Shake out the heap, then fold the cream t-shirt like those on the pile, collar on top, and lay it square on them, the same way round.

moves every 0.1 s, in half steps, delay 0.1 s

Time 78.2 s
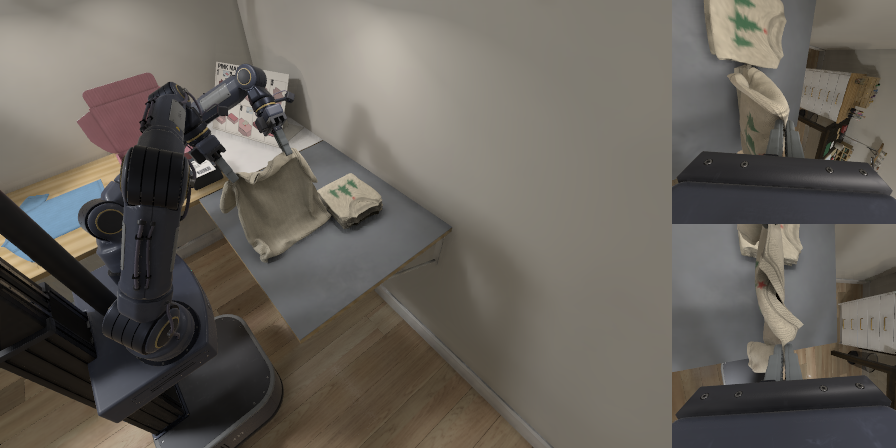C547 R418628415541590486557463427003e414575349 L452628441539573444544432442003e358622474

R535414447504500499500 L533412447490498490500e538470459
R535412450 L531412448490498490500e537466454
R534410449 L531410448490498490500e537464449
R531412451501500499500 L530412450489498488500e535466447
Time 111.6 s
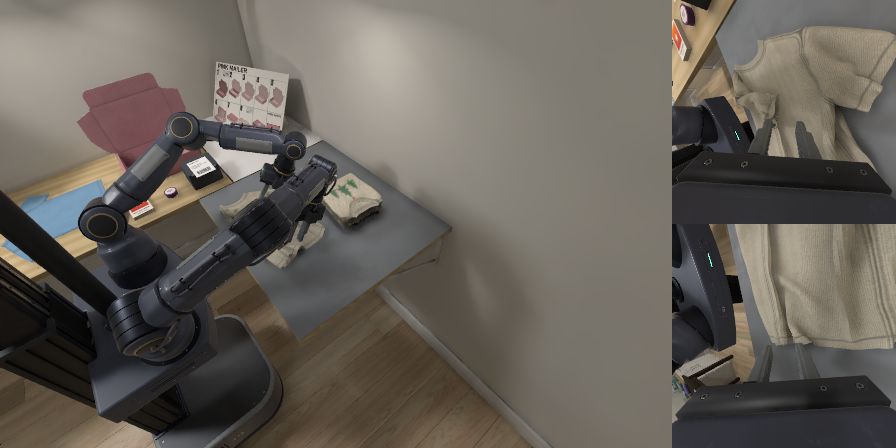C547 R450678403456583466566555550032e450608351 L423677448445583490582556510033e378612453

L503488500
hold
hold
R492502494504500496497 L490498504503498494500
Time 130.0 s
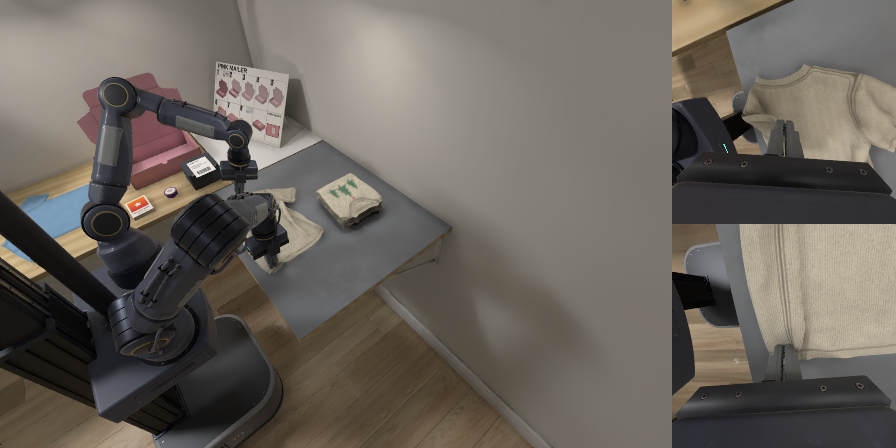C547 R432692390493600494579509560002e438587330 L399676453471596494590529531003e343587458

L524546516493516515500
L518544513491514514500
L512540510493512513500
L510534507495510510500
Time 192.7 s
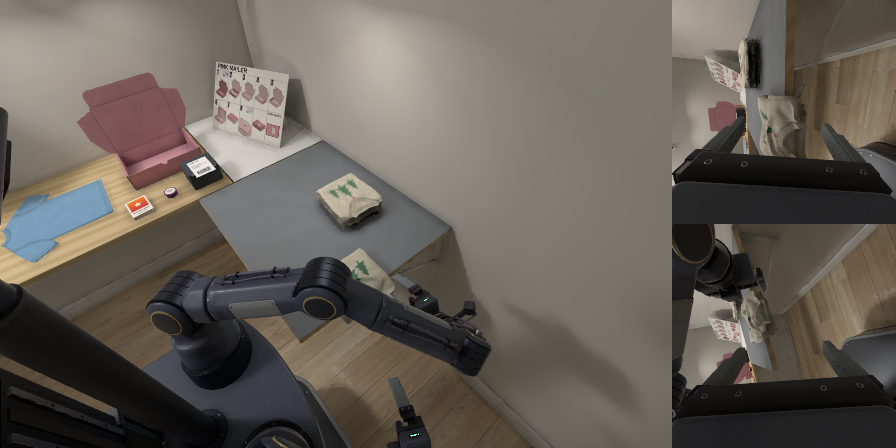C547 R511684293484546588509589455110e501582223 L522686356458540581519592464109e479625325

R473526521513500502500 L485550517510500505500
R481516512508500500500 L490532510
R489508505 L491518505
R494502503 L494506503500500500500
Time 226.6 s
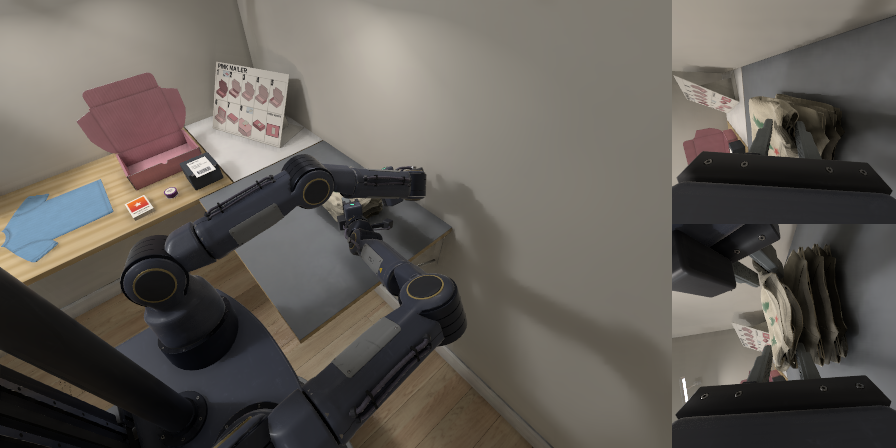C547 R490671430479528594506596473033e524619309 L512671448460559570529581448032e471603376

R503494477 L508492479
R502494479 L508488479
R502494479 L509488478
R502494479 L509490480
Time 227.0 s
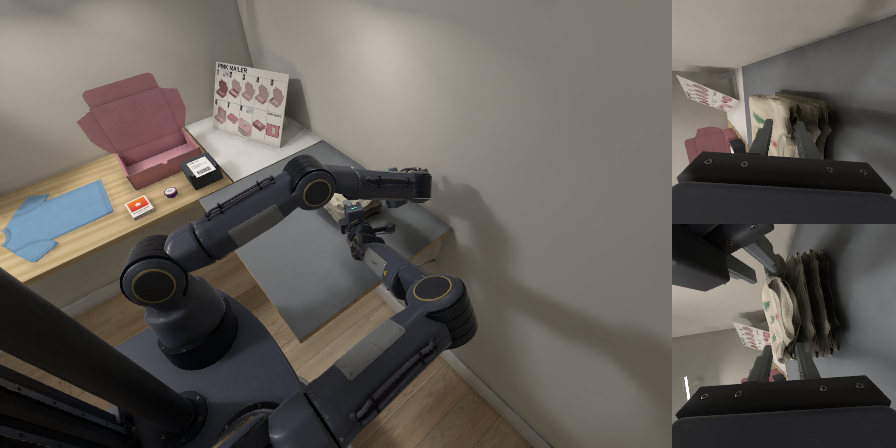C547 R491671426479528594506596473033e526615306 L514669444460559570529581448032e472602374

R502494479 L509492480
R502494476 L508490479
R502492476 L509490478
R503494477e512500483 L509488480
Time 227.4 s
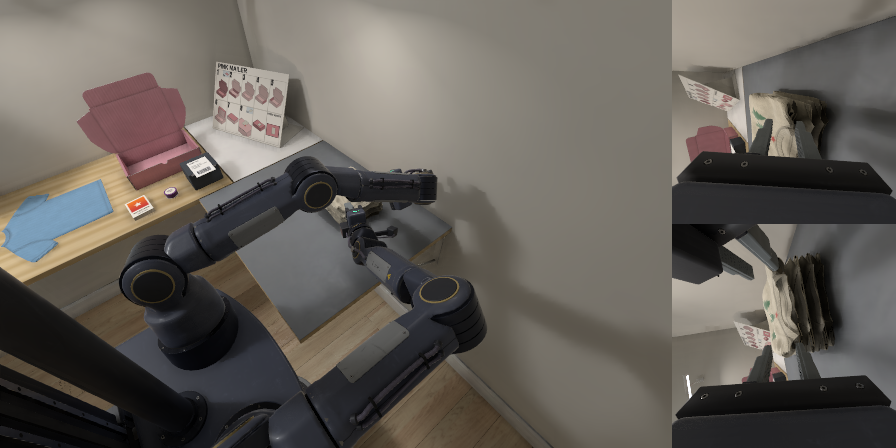C547 R492670421479528594506596473033e528612304 L517668440460559570529581448032e473601372

R503494480e512504483 L508490482
R502494482 L506490483
R499494484 L505494487
R500496489 L503494492
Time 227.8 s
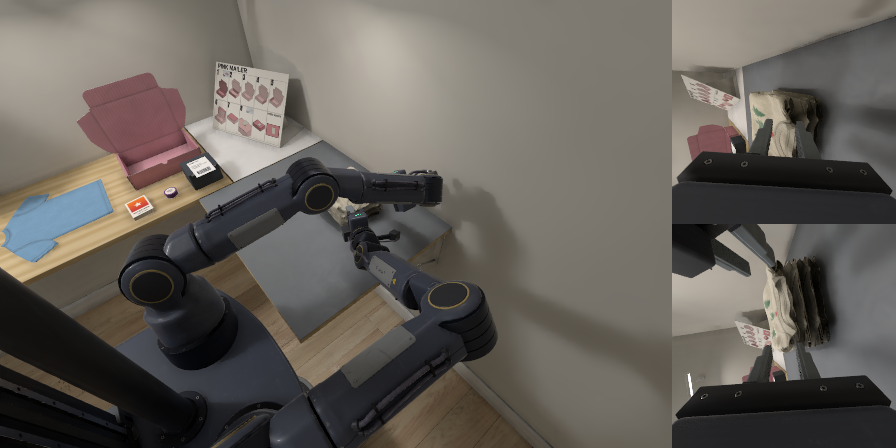C547 R493669417479528594506596473033e530611300 L519666437460559570529581448032e474601370

hold
hold
hold
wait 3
R499500499
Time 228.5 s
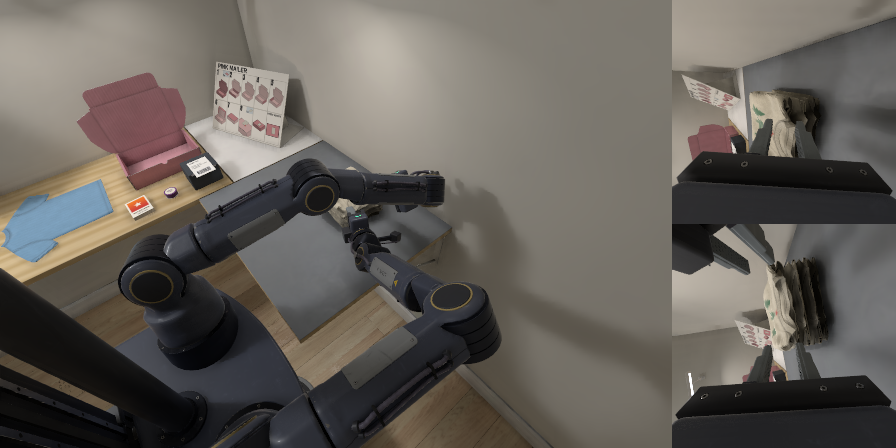C547 R493668416479528594506596473033e531610299 L519665436460559570529581448032e474601369

hold
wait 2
R497492491500500500506 L499492490500500500506
R496486479500500500518 L499486482500500500519
R497480467 L499478470
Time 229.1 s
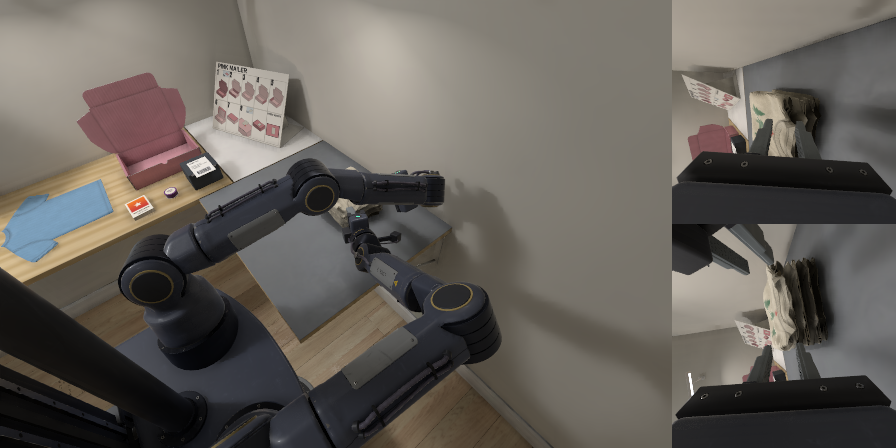C547 R493668415479528594506596473033e531610299 L519665435460559570529581448032e474601369

R497476459501500499532 L501474463501500501533
R496470452 L504470458
R494466448500500500521e512464461 L505468456500500500536
R494466448e511466459 L504468455
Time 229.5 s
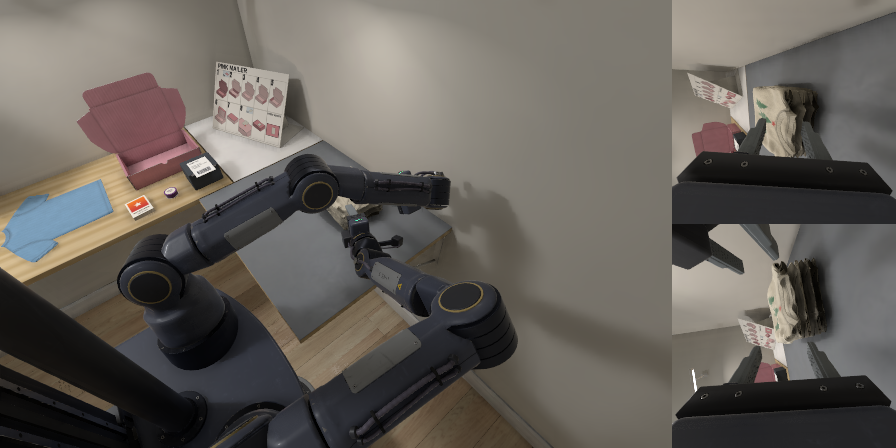C547 R493664407479528594507596473065e532602294 L520660429460559571529581449057e474595365

R497466448500500500515 L503468453500500500522
R497466450 L503470453
R497466450500500500512 L504468455500498500512
R496470452 L504470458
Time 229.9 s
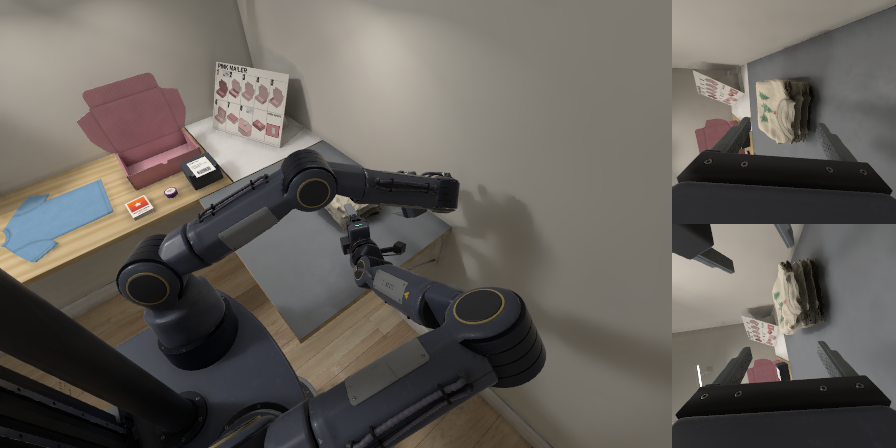C547 R492657397479528594506596473093e534593286 L522654419460559571529581449094e474590361

R494474456500498500505 L505472462500500500505
R497480467 L502480470
R496486479 L501486480
R497494489
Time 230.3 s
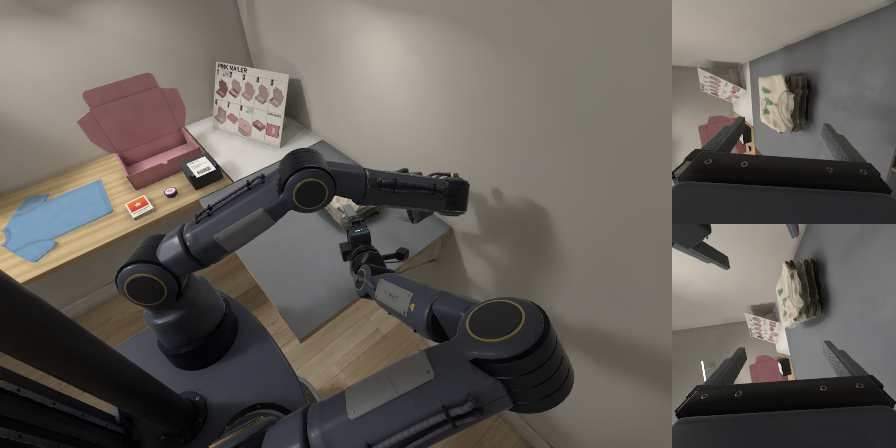C547 R492651388479528594506596473110e534587279 L523649411460559570529581449110e474587357

hold
L497498500
hold
hold
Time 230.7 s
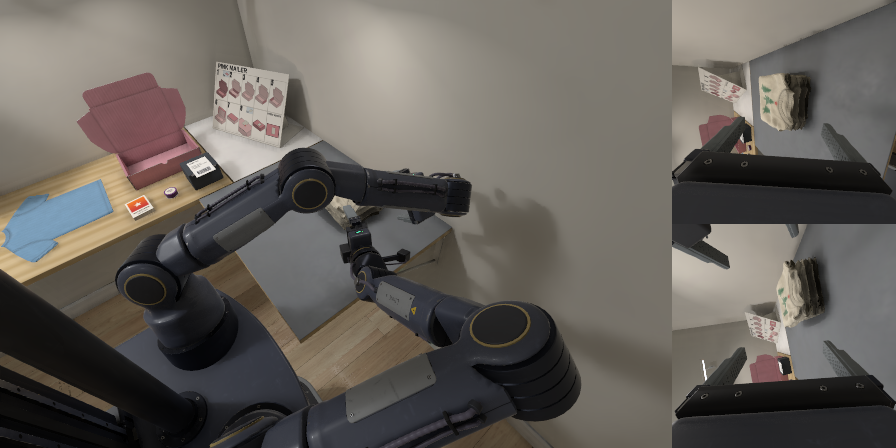C547 R492651386479528594506596473110e534586277 L523648411460559570529581449110e474586356

hold
hold
L497500500
hold
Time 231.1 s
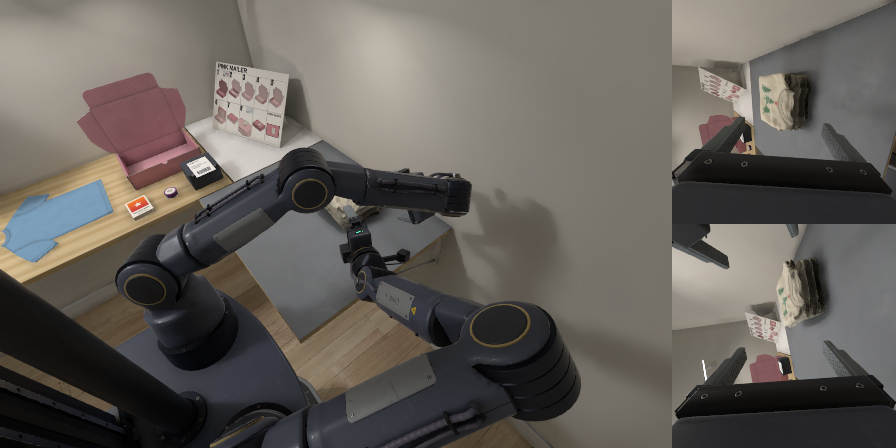C547 R492651386479528594506596473110e534586277 L523648410460559570529581449110e474586356

hold
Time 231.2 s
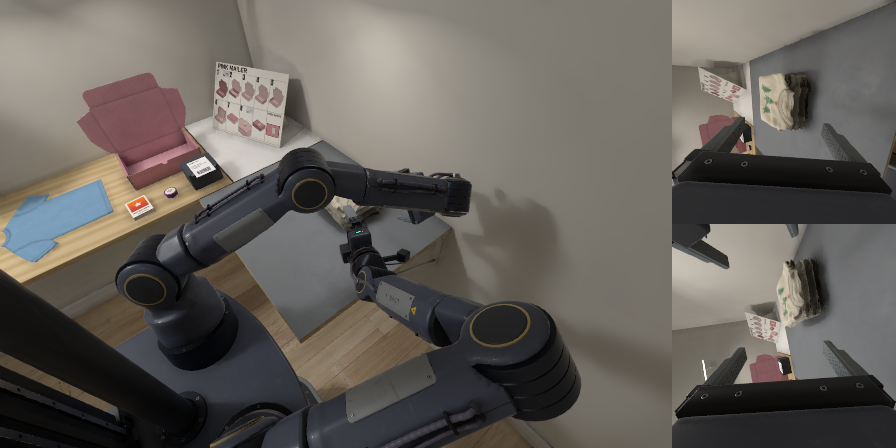C547 R492651386479528594506596473110e534586277 L523648410460559570529581449110e474586356

hold
L497498500
done
